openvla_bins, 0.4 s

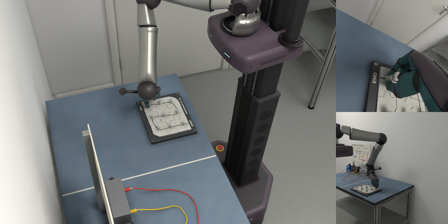R -87 -36 1853, 1 64 76, 3 -76 64, 1, tips 14 36 123, 18 62 124, 6 43 74, -10 40 66, -21 39 59. Camera 1378, 0 -68 -74

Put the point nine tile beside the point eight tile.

128 119 119 128 128 128 0 128 128 128 128 128 128 128 128 128 128 128 128 128 128 128
